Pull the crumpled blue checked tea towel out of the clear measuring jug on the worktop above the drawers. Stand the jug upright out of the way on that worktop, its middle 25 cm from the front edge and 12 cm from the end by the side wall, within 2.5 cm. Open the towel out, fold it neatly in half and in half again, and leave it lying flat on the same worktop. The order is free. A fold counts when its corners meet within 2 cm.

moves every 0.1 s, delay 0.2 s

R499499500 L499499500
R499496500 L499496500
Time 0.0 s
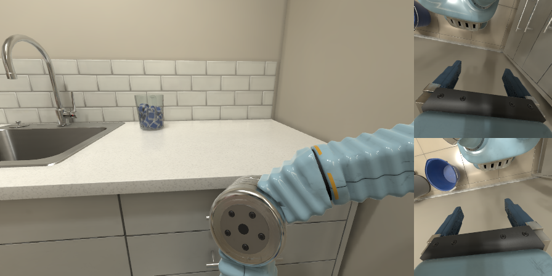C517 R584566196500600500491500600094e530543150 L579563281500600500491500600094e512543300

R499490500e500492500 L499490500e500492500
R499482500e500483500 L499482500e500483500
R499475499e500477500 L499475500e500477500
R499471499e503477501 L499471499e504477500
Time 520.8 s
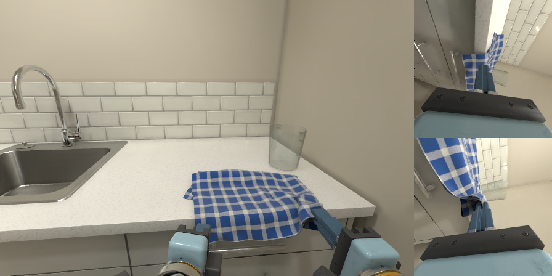C517 R556565326495497600500400497003e589573194 L495569320518528594505404527000e431607283

R500498499 L500499499
L500501499
Re499504500 L500505499e500506503
R500498499e496505499 L500508499e500510503
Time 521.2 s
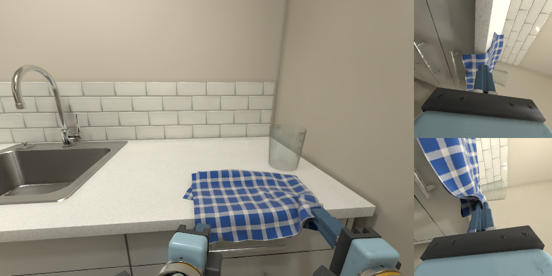C517 R556565326495497600500400497003e589573193 L496569320518528594505404527000e430608283

Re492504497 L500512499e501513501
Re488502496 L500514499e500515500
Re487503495 L500517499e500518500
Re485503495 L500518499e500520500
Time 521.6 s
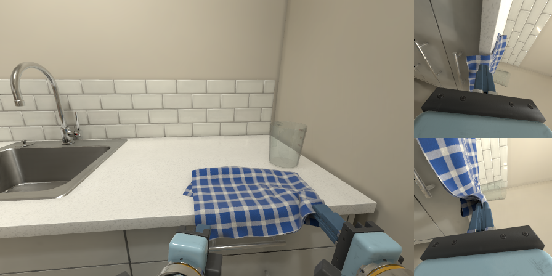C517 R556560326495497600500400497003e586571193 L496569320518528594505404527000e431609284

Re483503495 L500519499e500521500
Re481503495 L500520499e500522500
Re480503495 L500520499e500522500
R500498499e478503495 L499520499e500522500
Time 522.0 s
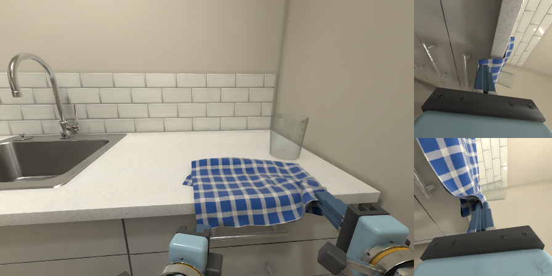C517 R556552326495497600500400497003e580564191 L496569320518527594505404527000e431609284

Re478503496 L499518499e500520500
Re479502496 L500516499e500518500
R500499499e481501497 L500513499e500515500
Re483500497 L500511499e500512500
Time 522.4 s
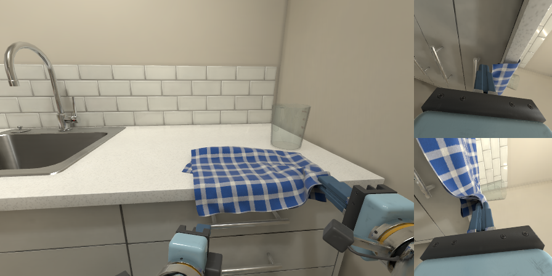C517 R556543326495497600500400497003e571556189 L495569320518527594505404527000e431608284

Re487500498 L500507499
L500504499
hold
L500499499
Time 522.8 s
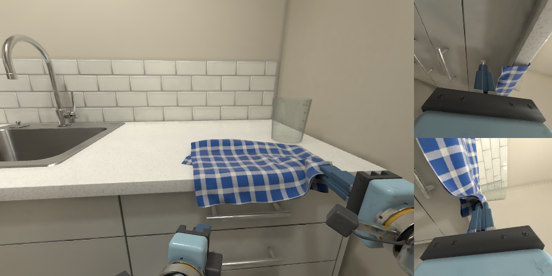C517 R556539326495497600500400497003e566552189 L496569320518527594505404527000e431607284

hold
hold
R500502498501499500500 L500498499501500500500
R500505498502499500500 L500498499503499499510
R501510498504498500500 L501497498505499499508
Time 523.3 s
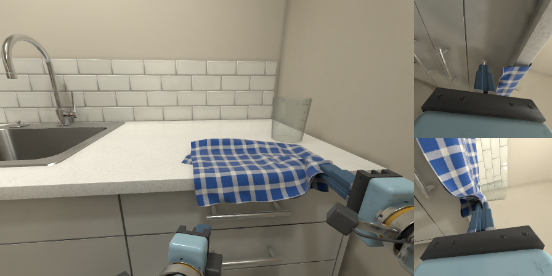C517 R556539326495497600500400497003e567553189 L496569320518527594505404527000e431608284

R501509496506498500500 L500497497506498499508
R503509493508498501500 L500496497507498499500
R503509493510498501500 L500495497508498499505
R502510495511497501500 L500495498508498499500
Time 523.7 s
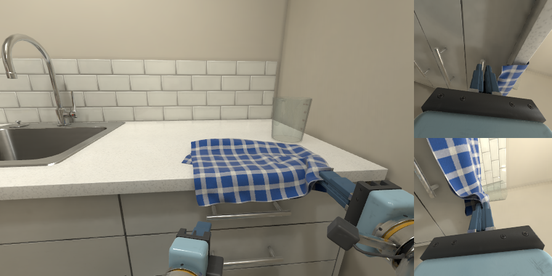C517 R556543325493491599500400491003e583565191 L496568319517521596503402520011e430609283

R502510498511497501500 L500496498509498499505
R501510499511498501500 L500496498510498499500
R500510500512498501510 L500496498510498498505
R500510498512498502509 L500496498509499498500
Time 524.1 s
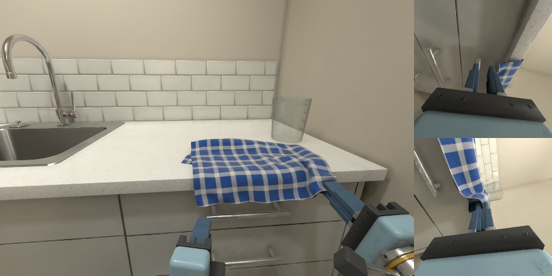C517 R557548324490477597502403477003e596585198 L496567318514509599502400509021e430612283

R501510496510498502517 L500496498508499499504e501505509
R500510492507498501500 L500496499505499500500
R500510489505498500516 L499497499503499500500
R499510486504498500500 L499497499
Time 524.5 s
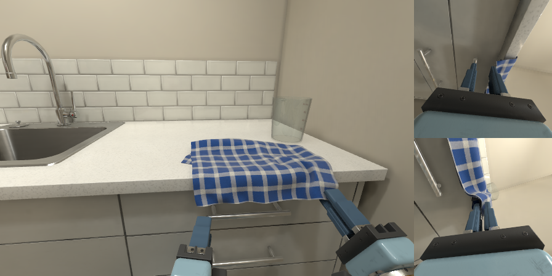C517 R558552323489463592505407464021e601604204 L496566318513497599500400497030e430615286

R500510486504499501500
R499510486503499501500 L499497499501500500500
R500509488503499500500
R500505492
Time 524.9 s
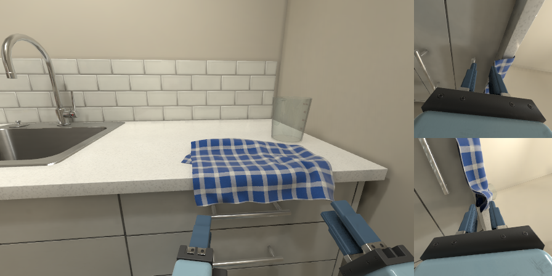C517 R558557318487458590506409459030e604614202 L496565318512495599500400495030e430615286

R500501496501499500500
R499499499
hold
hold
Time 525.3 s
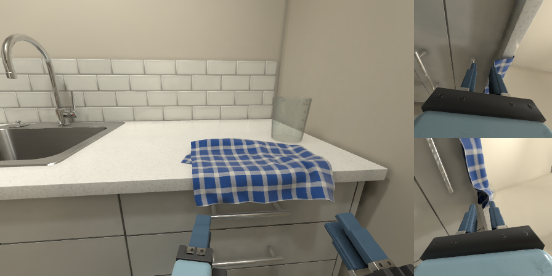C517 R558559315486456589507410457030e605617201 L496565318512494599500400494030e430615286

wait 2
R500500499 L500498499
R500503499e500505500 Le501499500
R499506499e500509500 Le501500500
R499510499e500512500 L499498499e502502499
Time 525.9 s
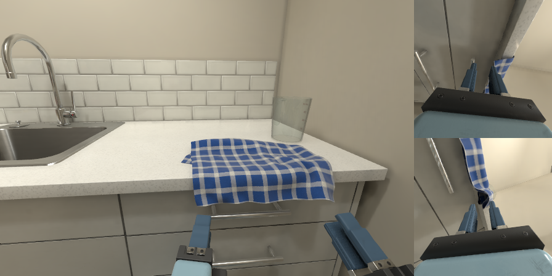C517 R558559315486456589507410457030e605618201 L496565318512494599500400494030e430615286

R499512499e500514500 Le502502498
R500515499e500517500 Le502503498
R500516499e500518500 Le502503498
R500519499e500520500 L500498499e503504498
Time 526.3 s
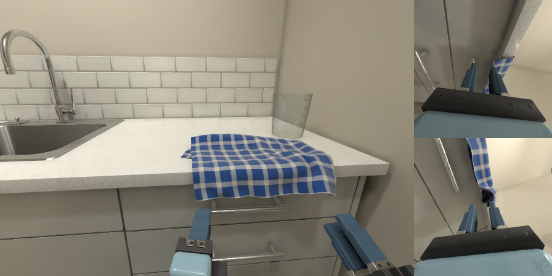C517 R558560315486457589507410457030e605619201 L495560318512495599500400495030e430611285

R500520499e500522500 Le504504498
R500521499e500522500 Le504505498
R500521499e500522500 Le504506498
R500521499e500522500 Le504506497
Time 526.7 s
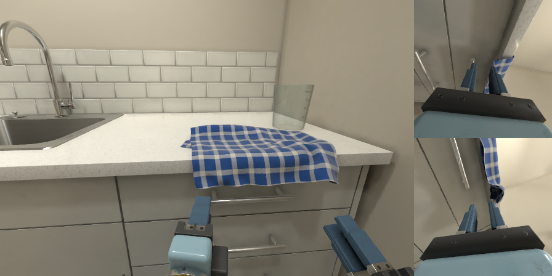C517 R558560315486456589507410457030e605620201 L496552318512495599500400495030e432605285

R499520499e500521500 Le504506497
R499518499e500520500 Le504506498
R500516499e500518500 L500499499e505506498
R500514499e500516500 Le505507498
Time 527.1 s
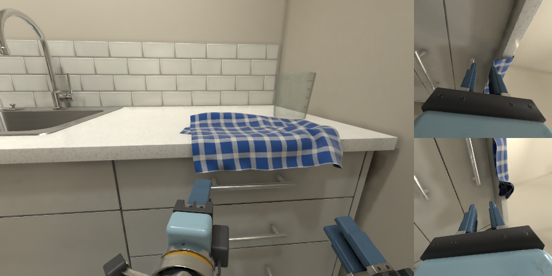C517 R558561315486456589507410457030e605620202 L495544318512495599500400495030e433599284

R500512499e499514500 Le505507498
R499509499e500511500 L499499499e504505499
R499506499e500507500 Le502504499
R499503499e500504500
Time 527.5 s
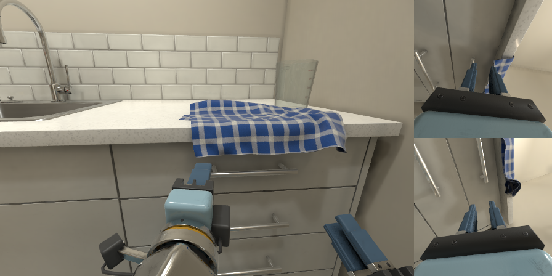C517 R558559315486456589507410457030e605618201 L496536318512495599500400495030e435593283

Re500502500
hold
hold
R498496499499500500500 L500498499503500499500
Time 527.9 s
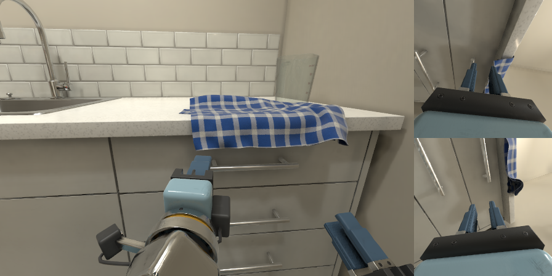C517 R558559315486456589507410457030e605618201 L496534318512495599500400495030e435592283

R495492499498499500500 L500497500506499499500
R490487499498498499500 L499496501510499499500
R488484499497497499500 L499494501513499499500
R486482498496497499500 L499494501515499498500
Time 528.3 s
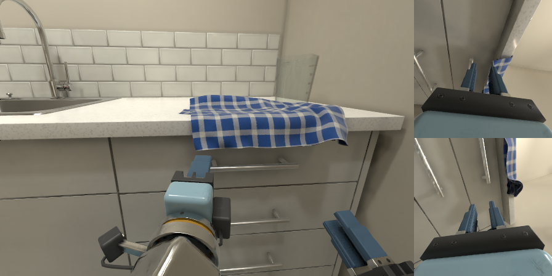C517 R556556315485458590507409459030e604613201 L495534318511487599499401487030e434594284

R486481497496497499500 L499493501516499498500
R485480498496496499500 L498493502516499498500
R485480498496496499500 L498493502515499498500e498517518
R486480498496496499500 L499494502515499499500e501516527
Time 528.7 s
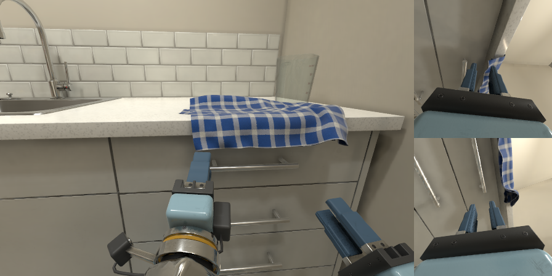C517 R550550315480464591508407465030e602600198 L495531319509466594496406466030e433601288

R486481498497496499500 L500495501515499499500e504515534
R486481499496496499500 L501495502514500499500e505515531
R487481499496496499500 L501495503513500499500e507515532
R488483499496496499500 L500494503510500499500e508511529
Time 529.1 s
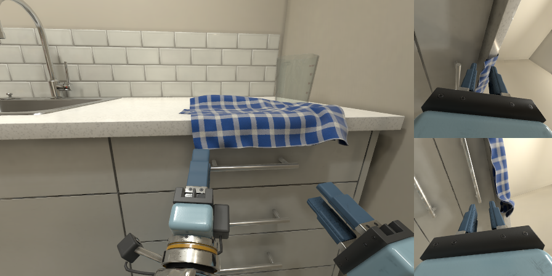C517 R544542314474469592508405470030e597587195 L495530320507448585495415448030e434608299

R489485499497496499500 L500495504508500499500e509509526
R491488499497497499500 L500495505e506505516
R493490499498498499500 L500495506
R494493499498498499500 L500494506
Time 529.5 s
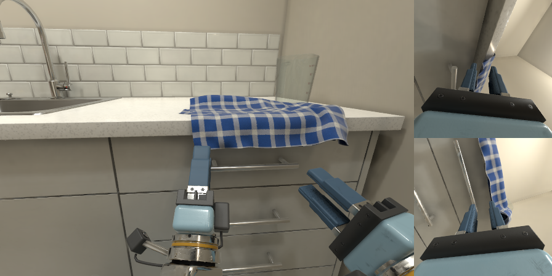C517 R540536314469474591509403475030e592576192 L495528322507439579494421439030e437611309

R497494499 L500494506
L500493505
L500492503
R499499499 L500492502
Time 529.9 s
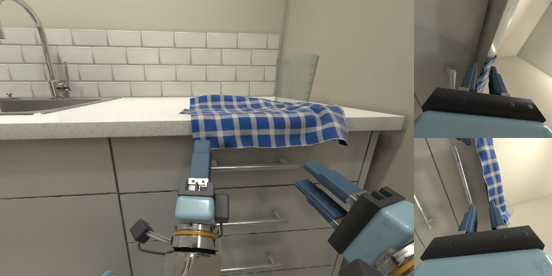C517 R539535314467476591508403477030e589572191 L495526325506439579494421439030e437611310

L500492501
L500492499
L500493498
L500494498
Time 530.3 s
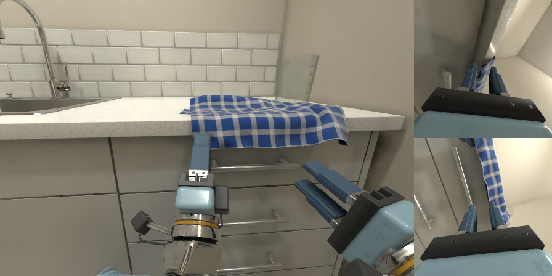C517 R539535314467476591508403477030e589572191 L496523326507439579494421439030e438609310

L500495499
hold
hold
hold
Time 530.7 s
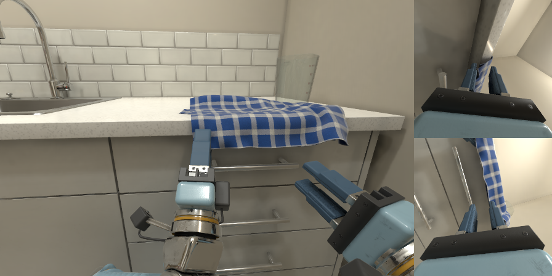C517 R539535314467476591508403477030e589572191 L496522326507439579494421439030e438608310

hold
hold
R501499500
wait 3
L499497499
L499496499
L500495499
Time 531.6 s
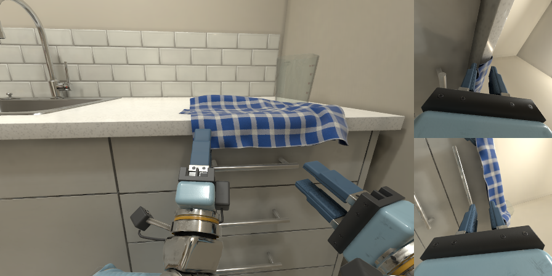C517 R539535315467476591508403477030e589572191 L496522326507439579494421439030e438607310

L500495499
L500494498499500500500
L499493497
L499493497498500500500
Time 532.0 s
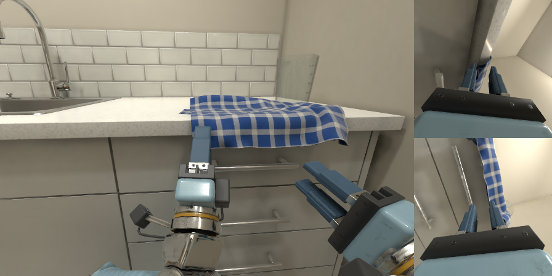C517 R539535315467476591508403477030e589572191 L496520326507439579494421439030e438606310

L500493497498500500500
L500493496497500500500
L499493497497500500500
L499492498496500501500
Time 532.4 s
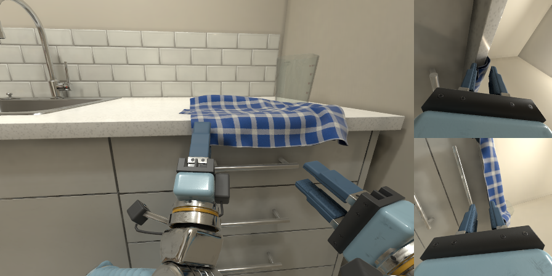C517 R539535315467476591508403477030e589572191 L496518325507441580495419441030e438602308

L500492499494500501500
L500491499492500501500
L500491499491500500500e505480493
L500491500491500500500
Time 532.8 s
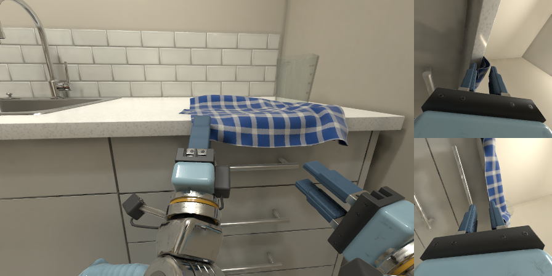C517 R539535315467476591508403477030e589572191 L495515324507447585495415447030e439597305

L500492500490500501500
L500492500490500501500
L500493500489500501500
L500494501489500501500
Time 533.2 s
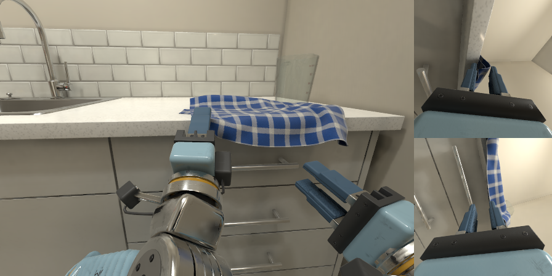C517 R539535315467476591508403477030e589572191 L495512325508459591496409459030e441589301

L499494501489500501500e504484484
L500495501491500501500e502487481
L500496500493500501500e501490482
L500497500496500500500
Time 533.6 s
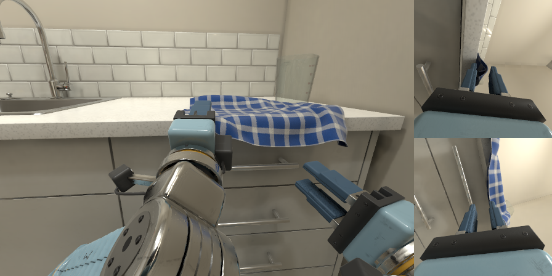C517 R539535315467476591508403477030e589572191 L495510326508474596498403474030e443582295

hold
hold
L500498499500500500500
hold
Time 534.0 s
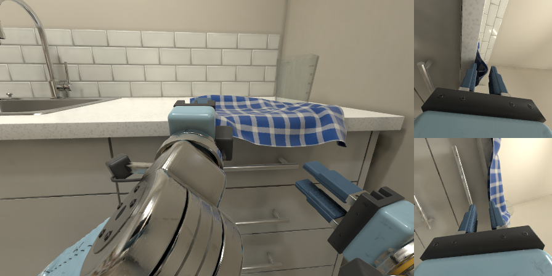C517 R539535315467476591508403477030e589572191 L496510326508479597498402479030e443581293

hold
L499499499
hold
L499499498
L500498497498500500500
L500498495497500500500
L500498494496500500500e501494488
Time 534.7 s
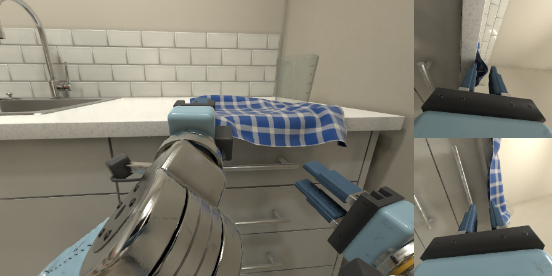C517 R539535315467476591508403477030e589572191 L495510326508479597498402479030e443581292

L499498493496500501500e500495484
L499498493495500501500e501494482
L500499493495500500497e501495484
L500500494496500500500e501496484
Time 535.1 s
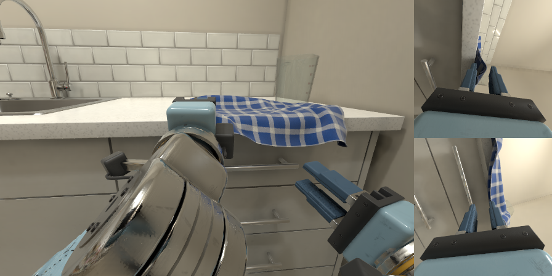C517 R539535315467476591508403477030e589572191 L496510324509485598499401485030e443578287

L500501494496500500492e500497484
L499502494495500500500e501497484
L500502494495500500496e501496488
L500501495496500501500e502497493
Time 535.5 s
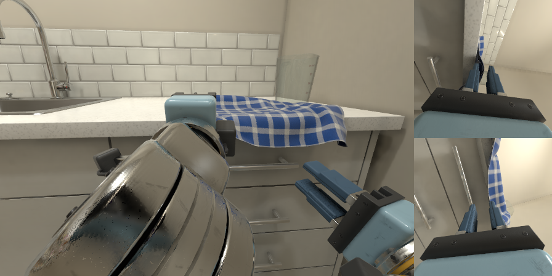C517 R539535315467476591508403477030e589572191 L496510322508491599499400492019e444577280

L500500497e501498497
L500500498499500500500
hold
hold
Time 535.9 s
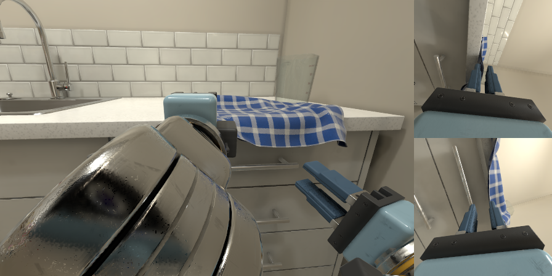C517 R539535315467476591508403477030e589572191 L496511320508496600500400496015e444576278

hold
R499498499
R499496499e500497500 Le498500501
R500492499e500494500 Le497498501
R500488499e501490500 Le495497501
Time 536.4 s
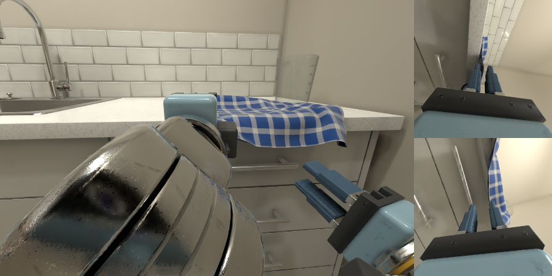C517 R539535315467476591508403477030e589572191 L496512320508496600499400496015e444576279

R500485499e501487500 Le494496501
R500483499e501484500 Le493495502
R500481499e501482500 L499500499e492494502
R500479499e500480500 Le492493502
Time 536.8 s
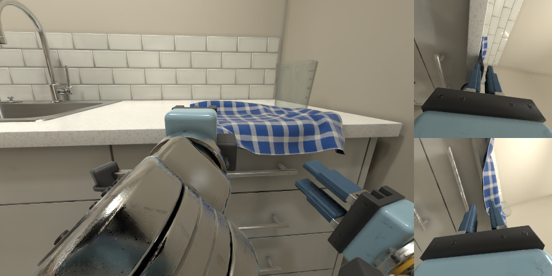C517 R539535315467476591508403477030e589572191 L496517320508496600499400496015e442579279

R499477499e500479500 Le492493502
R499477500e500478500 Le492493502
R499476499e500477501 Le492492502
R500477499e501478500 Le493492503
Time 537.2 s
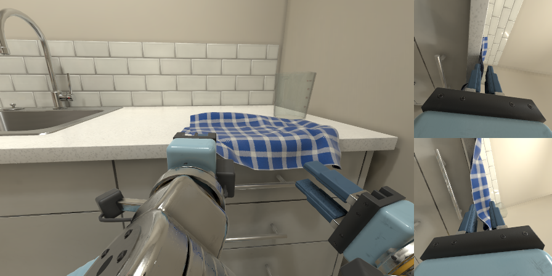C517 R539534315467476591508403477030e589572191 L496525320508496600499400496015e439585280

R500478499e501480500 Le493492503
R500479499e500481501 L500498499e494493502
R500481499e500483500 Le495494501
R500484499e500486500 Le496495501
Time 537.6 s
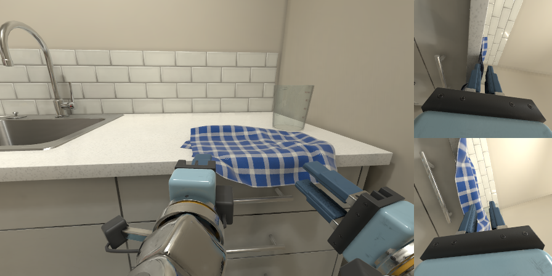C517 R539535315467476591508403477030e589572191 L496534320508496600499400496015e436591281

R500487499e500488500 Le497496501
R500490499e500492500 L500498500
R500494499e500495500
Re500498501 L500498499
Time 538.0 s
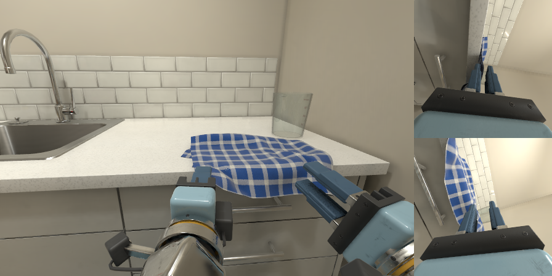C517 R539535315467476591508403477030e589572191 L496539320508496600499400496015e434594281

hold
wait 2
L500498498
L501499496499500500500
L502499494498500500500
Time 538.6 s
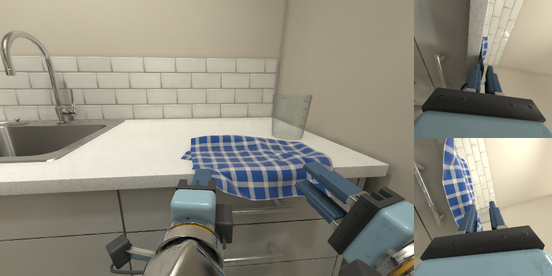C517 R539535315467476591508403477030e589572191 L496540320508496600499400497015e434594281

L502499494498500501500
L502499494
L501499495499500500500
L501499497
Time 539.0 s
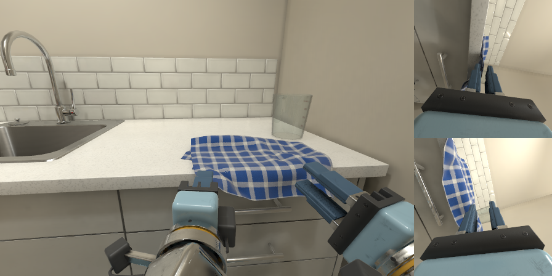C517 R539535315467476591508403477030e589572191 L496540318508499600500400499015e435593280

hold
hold
hold
hold
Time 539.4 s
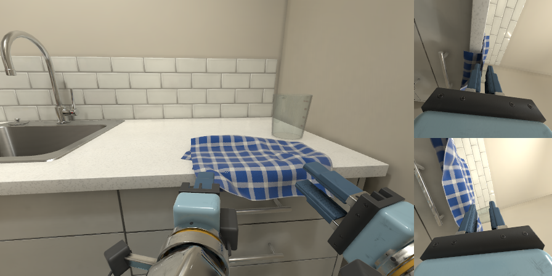C517 R539535315467476591508403477030e589572191 L497540318508500600500400500015e435592279

hold
hold
hold
hold
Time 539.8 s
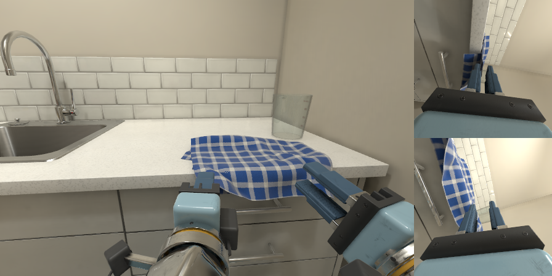C517 R539535315467476591508403477030e589572191 L497540318508500600500400500015e435592279

hold
hold
hold
hold
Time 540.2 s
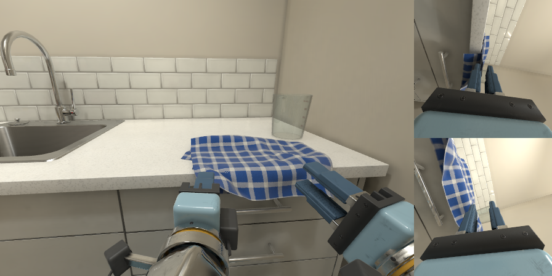C517 R539535315467476591508403477030e589572191 L497540318508500600500400500015e435592279

L500500499500500500494
L499501500500500500485
L499501500
L499501500
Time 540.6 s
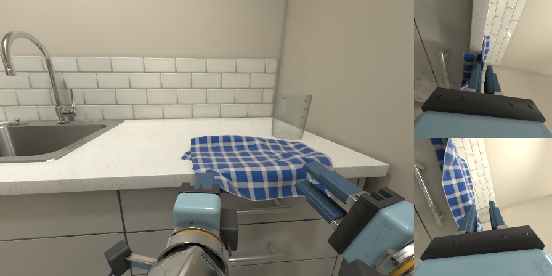C517 R539535315467476591508403477030e589572191 L497540318508500600500400500002e435592279

L500501500
hold
hold
hold
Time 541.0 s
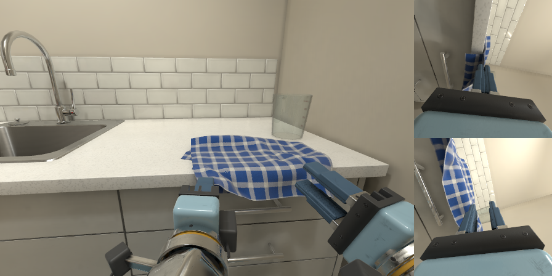C517 R539535315467476591508403477030e589572191 L497541318508500600500400500002e435593280

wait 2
Re495494496
Re493490494
R499498499e492489494
Re493491495
Re493492495
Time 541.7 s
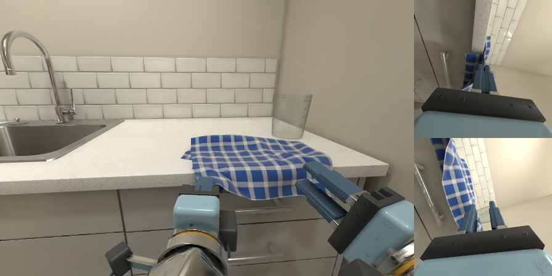C517 R539535315467476591508403477030e587569189 L497541318508500600500400500002e435593280

Re494492495
Re494492496
Re493492496
Re492491496
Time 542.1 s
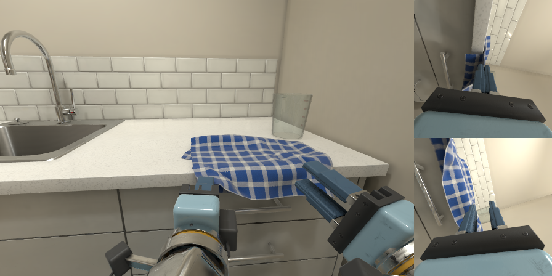C517 R539535315467476591508403477030e585566188 L497541318508500600500400500002e435593280

Re492491495
Re491490495
Re489489495
Re486487494
